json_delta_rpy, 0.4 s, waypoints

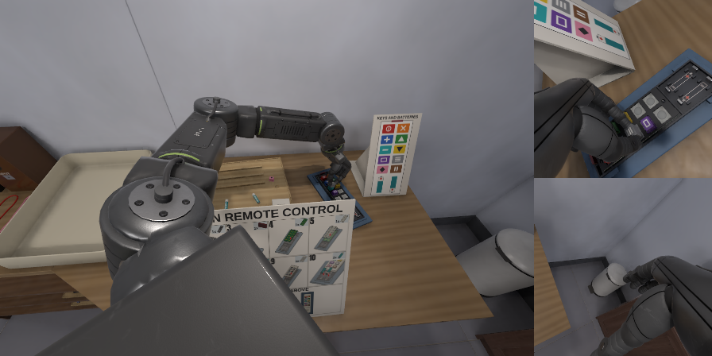R 506 -161 379, 0 0 -100, 100 0 0, 81, tips 13 -10 103, 18 89 104, 3 89 105, -11 90 102, -24 88 86. L 541 282 64, -32 -6 -95, -90 32 28, 5, tips 15 -26 104, 14 -50 105, 5 -38 53, -9 -36 47, -18 -35 43. Base. Head 53 49. Camera 101 62 599, 39 52 -76, 80 -61 0

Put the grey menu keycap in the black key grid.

{"right": {"position": {"x": -0.4, "y": -0.3, "z": 0.2}, "rotation": {"roll": 0.1, "pitch": 0.1, "yaw": 0.0}}, "left": {"position": {"x": 22.4, "y": -24.8, "z": -6.2}, "rotation": {"roll": 0.1, "pitch": 2.5, "yaw": 4.7}, "grip": 0.00, "thumb": {"thumb_x": 0.5, "thumb_y": -11.8, "thumb_z": -3.8}, "index": {"index_x": 1.1, "index_y": 11.2, "index_z": -3.9}, "middle": {"middle_x": 0.0, "middle_y": 0.5, "middle_z": 0.6}, "ring": {"ring_x": -0.2, "ring_y": -0.3, "ring_z": -0.1}, "little": {"little_x": 0.3, "little_y": 0.0, "little_z": 0.0}}, "base": {"forward": 0.0, "left": 0.2, "turn_left": 0.0}}
